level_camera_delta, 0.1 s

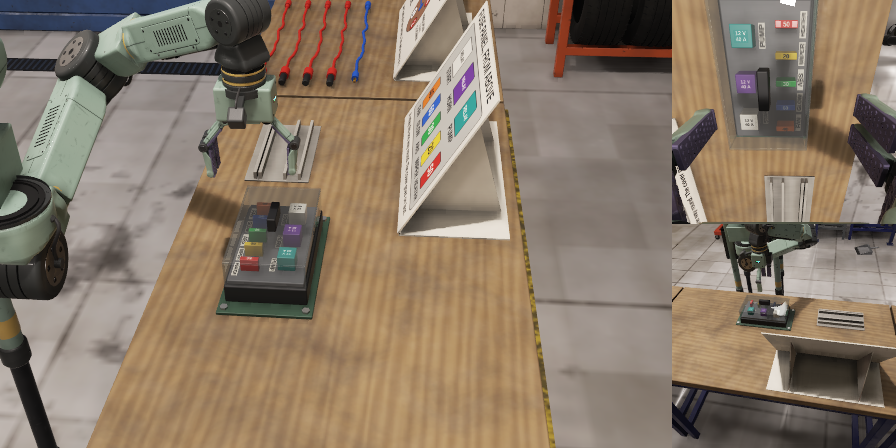R -141 691 1132, 1 100 0, -100 1 9, 109. Base. Camera 1757, -1 58 82, 100 2 0

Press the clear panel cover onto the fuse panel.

R489487501500500501511
